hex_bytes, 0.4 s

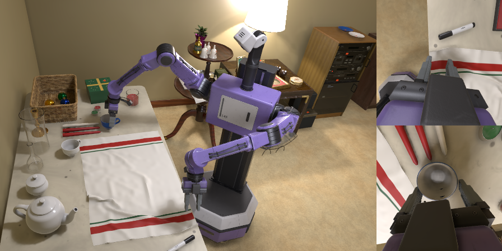R -326 1064 1428, -13 99 -2, -18 0 98, 94. L 125 1022 816, 2 91 -41, -99 -3 -12, 38. Camera 1119, 6 60 80, 99 -10 0

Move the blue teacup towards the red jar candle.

87B7F9839800800800000800800800800800800985
